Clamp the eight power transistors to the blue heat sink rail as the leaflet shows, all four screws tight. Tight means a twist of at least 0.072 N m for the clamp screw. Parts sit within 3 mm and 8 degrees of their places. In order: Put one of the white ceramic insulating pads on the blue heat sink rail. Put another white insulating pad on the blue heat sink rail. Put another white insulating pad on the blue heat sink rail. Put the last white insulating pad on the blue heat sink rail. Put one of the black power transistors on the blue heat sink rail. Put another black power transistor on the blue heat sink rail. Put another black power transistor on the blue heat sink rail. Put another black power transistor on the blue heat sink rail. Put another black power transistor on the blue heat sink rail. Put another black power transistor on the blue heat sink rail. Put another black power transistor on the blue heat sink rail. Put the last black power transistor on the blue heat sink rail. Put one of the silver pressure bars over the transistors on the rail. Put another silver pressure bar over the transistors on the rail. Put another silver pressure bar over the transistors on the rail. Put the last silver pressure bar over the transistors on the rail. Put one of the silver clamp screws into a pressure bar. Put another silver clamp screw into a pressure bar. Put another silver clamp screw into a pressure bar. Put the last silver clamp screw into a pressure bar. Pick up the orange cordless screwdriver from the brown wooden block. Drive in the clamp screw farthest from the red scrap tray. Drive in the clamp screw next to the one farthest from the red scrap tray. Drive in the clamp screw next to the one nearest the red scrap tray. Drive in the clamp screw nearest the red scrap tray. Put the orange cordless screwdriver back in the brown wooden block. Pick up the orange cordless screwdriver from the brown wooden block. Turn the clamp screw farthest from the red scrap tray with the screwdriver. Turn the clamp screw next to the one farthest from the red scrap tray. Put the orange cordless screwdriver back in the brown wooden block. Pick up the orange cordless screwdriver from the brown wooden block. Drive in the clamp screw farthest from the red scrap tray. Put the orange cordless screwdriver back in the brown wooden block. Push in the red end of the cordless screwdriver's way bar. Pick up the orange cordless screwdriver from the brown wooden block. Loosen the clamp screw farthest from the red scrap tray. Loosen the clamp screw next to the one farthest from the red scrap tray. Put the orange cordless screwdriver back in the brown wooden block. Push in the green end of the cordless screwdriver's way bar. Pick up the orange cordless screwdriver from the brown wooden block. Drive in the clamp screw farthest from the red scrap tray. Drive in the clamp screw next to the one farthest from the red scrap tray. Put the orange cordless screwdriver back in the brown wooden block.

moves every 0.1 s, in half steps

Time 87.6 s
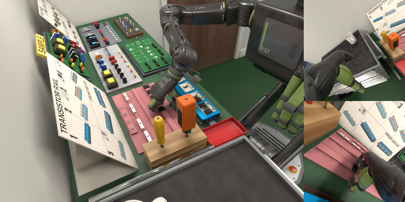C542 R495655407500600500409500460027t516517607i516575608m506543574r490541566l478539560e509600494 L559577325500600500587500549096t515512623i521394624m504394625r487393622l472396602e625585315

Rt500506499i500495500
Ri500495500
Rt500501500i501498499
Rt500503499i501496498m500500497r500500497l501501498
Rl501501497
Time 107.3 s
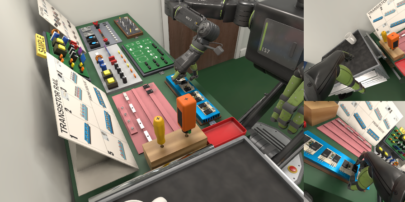C542 R519647436500600500407500463024t517520606i516574607m506544568r490541560l478540554e515596517 L559577325500600500587500549096t515512623i521394624m504394625r487393622l472396602e625585315

R502498501
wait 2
R501498498500496500500
R501500498500492500500
R500504500
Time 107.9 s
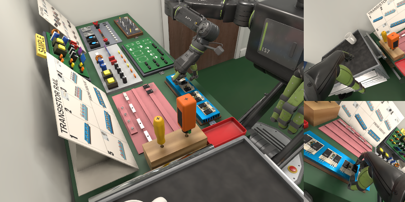C542 R519647435500600500408500460024t517520606i516574607m506544568r490541560l478540554e515596518 L559577325500600500587500549096t515512623i521394624m504394625r487393622l472396602e625585315

R502508501
R502508501
R502506501
hold
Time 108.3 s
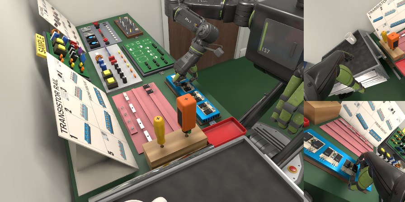C542 R519649435500600500409500459024t517520606i516574607m506544568r490541560l478540554e515597518 L559577325500600500587500549096t515512623i521394624m504394625r487393622l472396602e625585315

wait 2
R501498502
hold
R501496502
hold
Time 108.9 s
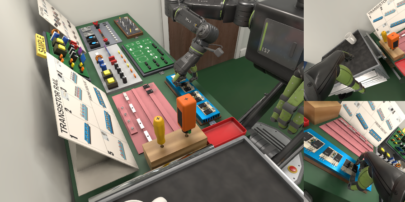C542 R519649436500600500409500459024t517520606i516574607m506544568r490541560l478540554e515597518 L559577325500600500587500549096t515512623i521394624m504394625r487393622l472396602e625585315

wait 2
Rt499501500i500498500
R502498501t500500501i500499500
Rt500498500i500502500
Rt499496500i499505500
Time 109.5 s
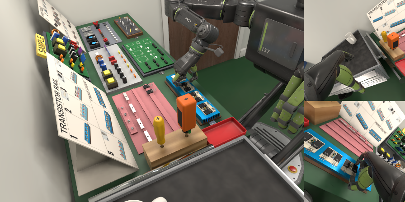C542 R519649435500600500409500459024t517520607i516574608m506544568r490541560l478540554e515597518 L559577325500600500587500549096t515512623i521394624m504394625r487393622l472396602e625585315

Ri499504500
Ri500502500
Rt501499500
Rt500499500m500500503r500500502l500500502
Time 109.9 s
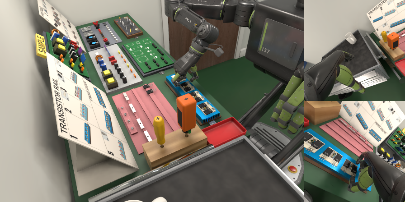C542 R519649435500600500409500459030t516516607i516577608m506544568r490541560l478540554e515597518 L559577325500600500587500549096t515512623i521394624m504394625r487393622l472396602e625585315

Rm500500505r500498503
R502496501m500500505r500498503
R502490501r500499503l500500502
R502484501m500500502
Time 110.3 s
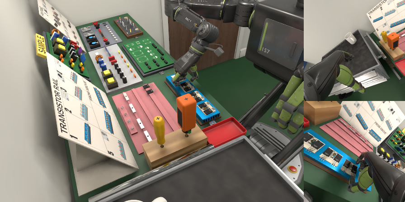C542 R519648435500600500409500459030t516516607i516578608m506544573r490540563l478540557e515597518 L559577325500600500587500549096t515512623i521394624m504394625r487393622l472396602e625585315

R493478502r500500502
R476470503l501500501
R452470500r500501501l501500501
R429478499
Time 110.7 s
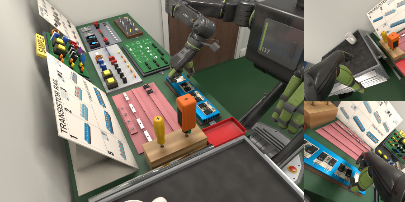C542 R511643435500600500409500459030t516516607i516578608m506544574r490540566l479540558e516595521 L559577325500600500587500549096t515512623i521394624m504394625r487393622l472396602e625585315

R413486499l500499501
R406496499e505500512
R411508498498500501500e503500505
R415518497
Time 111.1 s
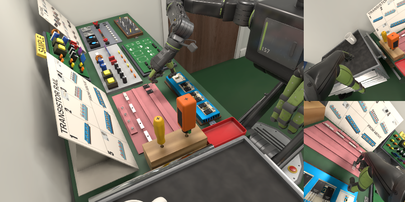C542 R493642435501600500409500459030t516516607i516578608m506544574r490541566l478539559e517595522 L559577325500600500587500549096t515512623i521394624m504394625r487393622l472396602e625585315

R434526499499502502500
R459532498
R480528498
R494512500
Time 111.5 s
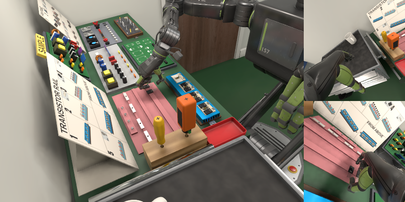C542 R482649434500600500408500460030t516516607i516578608m506544574r490541566l478539559e516597521 L559577325500600500587500549096t515512623i521394624m504394625r487393622l472396602e625585315

R500502500
hold
hold
R504510501500498500500
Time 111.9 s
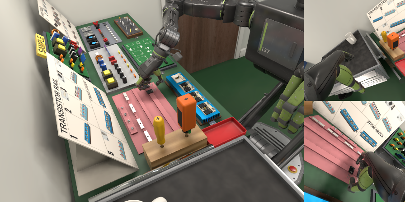C542 R482649434500600500408500460030t516516607i516578608m506544574r490541566l478539559e516598521 L559577325500600500587500549096t515512623i521394624m504394625r487393622l472396602e625585315

R504522501
R501524502
R502520501
R502510501
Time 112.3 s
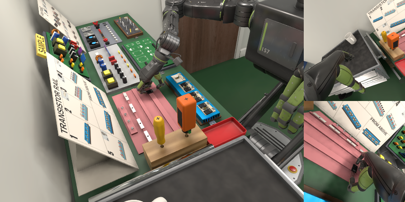C542 R482655434500600500409500459030t516516607i516578608m506544574r490541566l478539559e516600521 L559577325500600500587500549096t515512623i521394624m504394625r487393622l472396602e625585315

hold
hold
R501500502
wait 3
Rt501505499i501495500
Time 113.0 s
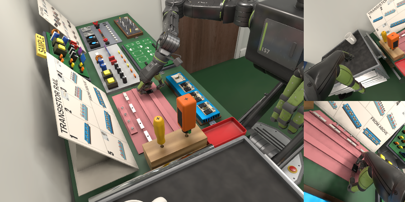C542 R482655434500600500409500459030t516516607i516578608m506544574r490541566l478539559e516600521 L559577325500600500587500549096t515512623i521394624m504394625r487393622l472396602e625585315

hold
Ri500495500
Rt500499500i500499500
Rt500502500i500497499m500500499r500500499l501500499
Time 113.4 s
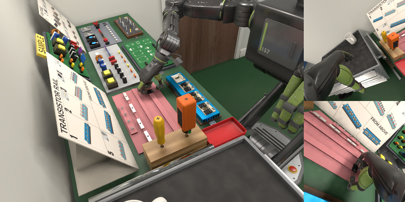C542 R482655434500600500409500459025t517519606i516574608m506544574r490541566l478539559e516600521 L559577325500600500587500549096t515512623i521394624m504394625r487393622l472396602e625585315

Rt500504499i501496498m500500497r500500497l501500497
hold
Rm500500497r500500497l501500497
Ri500496499m500500497r500500497
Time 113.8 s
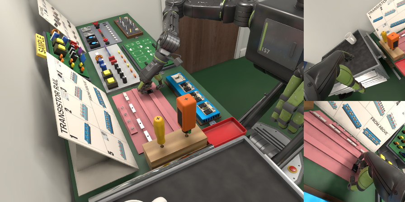C542 R482655434500600500409500459024t517519606i517574607m506544571r490540563l479539556e516600521 L559577325500600500587500549096t515512623i521394624m504394625r487393622l472396602e625585315

Rm500500497l500500498
Rm500500497r500500497l500501498
R503494503
R504482501t499503499m500500497r500501498l500501499
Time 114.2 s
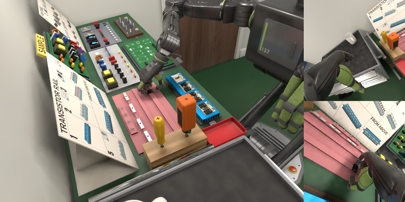C542 R483655434500600500409500459024t517520606i516574607m507544567r490540559l479540554e516600521 L559577325500600500587500549096t515512623i521394624m504394625r487393622l472396602e625585315

R508470502
R515458505
R533454510m500501499r499501499l500501499
R557456517500498500500e511478518
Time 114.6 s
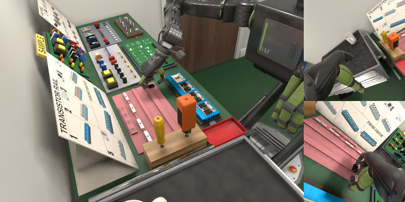C542 R486647435500600500409500459024t517520606i516574607m507544565r490541558l479541553e517597523 L559577325500600500587500549096t515512623i521394624m504394625r487393622l472396602e625585315

R572464524
R580478526
R584492527
R585502530
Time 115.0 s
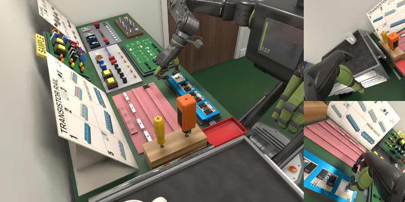C542 R503642441499600499409499459024t516520606i516573607m507545564r490542558l478541552e520595529 L559577325500600500587500549096t515512623i521394624m504394625r487393622l472396602e625585315

R573514526501498498500
R551522518
R531522509
hold
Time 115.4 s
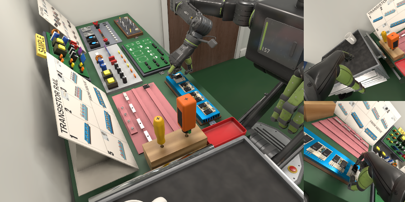C542 R515646445500600499409499458024t516520606i516573607m507545564r490542558l478541552e522597531 L559577325500600500587500549096t515512623i521394624m504394625r487393622l472396602e625585315

hold
hold
R500502500500494500500
R498506499500490500500
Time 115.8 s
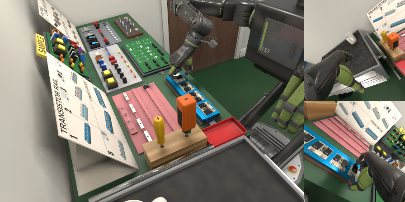C542 R515647445500600500410500456024t516520606i516573607m507545564r490542558l478541552e522597532 L559577325500600500587500549096t515512623i521394624m504394625r487393622l472396602e625585315

R499508502
R501508502
R502508501
R500508500
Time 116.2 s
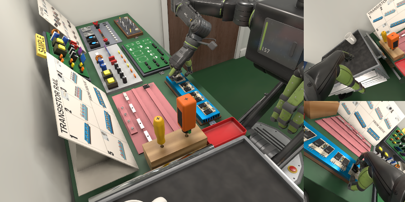C542 R515649445500600500411500454024t516520606i516573607m507545564r490542558l478541552e523598533 L559577325500600500587500549096t515512623i521394624m504394625r487393622l472396602e625585315

hold
hold
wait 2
R502498499
hold
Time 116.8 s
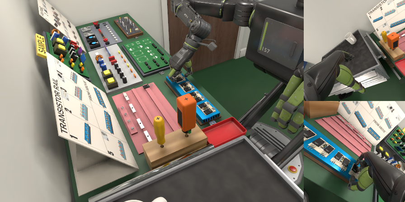C542 R515649445500600499411500454024t516520606i516573607m507545564r490542558l478541552e523599532 L559577325500600500587500549096t515512623i521394624m504394625r487393622l472396602e625585315

hold
hold
Rt499502500i500498500
Rt501500500i500499500
Rt499498501i500502500
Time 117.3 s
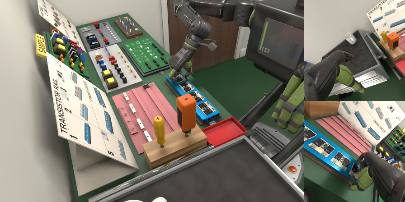C542 R515650444500600499411500454024t517520607i516573608m507545564r490542558l478541552e523599532 L559577325500600500587500549096t515512623i521394624m504394625r487393622l472396602e625585315

Rt498497501i499504500
hold
Ri500502500
Rt501499500i500501500m500499502r500500502l500500502
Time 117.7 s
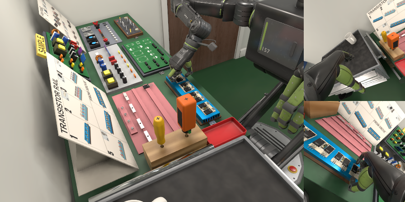C542 R515650444500600499411500454029t514517608i516577608m507545565r490542558l478541552e523599532 L559577325500600500587500549096t515512623i521394624m504394625r487393622l472396602e625585315

Rm500499505r500499504l500500503
Rt501499499m500499507l501498505
R502496501m500500506r500500503l501498504
R502492501m500500504r500501503l500500502
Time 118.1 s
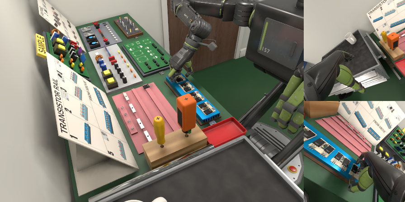C542 R515649444500600499411500454029t516516607i516578608m507544572r490541563l479539558e523599532 L559577325500600500587500549096t515512623i521394624m504394625r487393622l472396602e625585315

R502484501r500500502l500500502
R491478502m500500502r500500502
R477472501e505484506
R455474497r500499501e502482499
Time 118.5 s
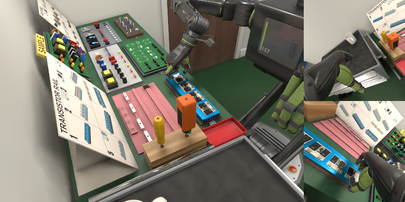C542 R511644444500600499411500454029t516516607i516578608m506543574r490541565l478539559e523597533 L559577325500600500587500549096t515512623i521394624m504394625r487393622l472396602e625585315

R435482495502504501500r500499501
R420490497499506502500
R413498499499506502500r500500501
R410508502500506500500
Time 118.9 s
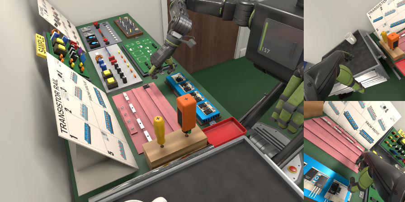C542 R493643444500600500410500457030t516516607i516578608m506544574r490540566l478539559e522596532 L559577325500600500587500549096t515512623i521394624m504394625r487393622l472396602e625585315

R410516502500504500500
R427524501499504502500
R454530499
R481524501
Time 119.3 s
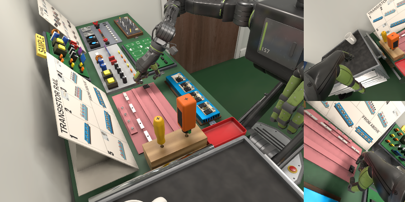C542 R479649444501600500409501460030t516516607i516578608m506544574r490540566l478539559e520598529 L559577325500600500587500549096t515512623i521394624m504394625r487393622l472396602e625585315

R496510501
hold
hold
hold
R502510501
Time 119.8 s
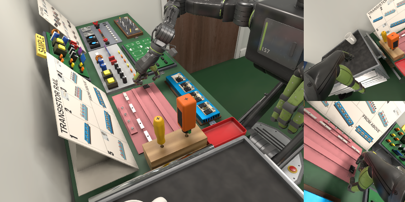C542 R479650444500600500409500460030t516516607i516578608m506544574r490540566l478539559e520599529 L559577325500600500587500549096t515512623i521394624m504394625r487393622l472396602e625585315

R500520500
R500522500500502500500
R501516502
R501510502
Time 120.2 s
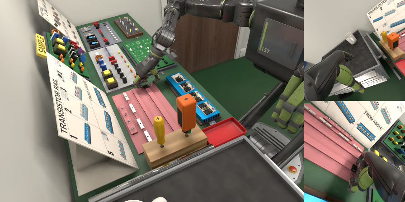C542 R478655444500600500408500460030t516516607i516578608m506544574r490540566l478539559e520600528 L559577325500600500587500549096t515512623i521394624m504394625r487393622l472396602e625585315

hold
hold
hold
Rt501505500i501495500
hold
